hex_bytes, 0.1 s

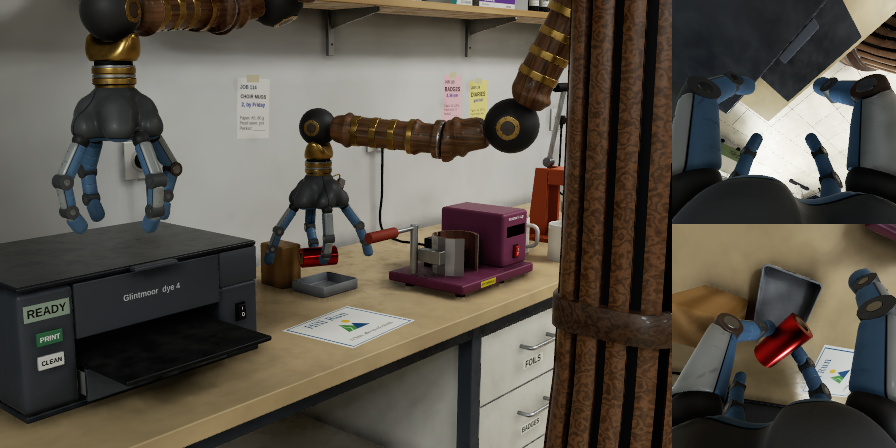R -40 404 1797, 0 100 0, 33 0 -95, 39, tips 0 -31 178, 115 0 177, 0 28 178, -116 0 177. L -307 201 1160, 0 100 0, 68 0 73, 113, tips 0 66 179, 66 0 179, 0 -66 179, -66 0 179. Camera 494, 0 18 98, 100 1 0

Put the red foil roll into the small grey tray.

8357C283A7FC7FE824E068008008008008008008008008008008008008008008008008008006B6800800800800800800800800800800800800
